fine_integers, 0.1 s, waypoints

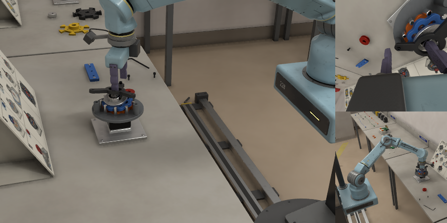R 650 -38 123, -2 -2 -100, 47 88 -3, 67. Base. Camera 921 1213 743, -26 -83 -49, -96 29 2
64968,-3781,12255,-7608,-30338,381,6699,0,0,0

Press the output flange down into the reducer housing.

65089,-3706,12156,-7608,-30338,381,7200,-2,23,1
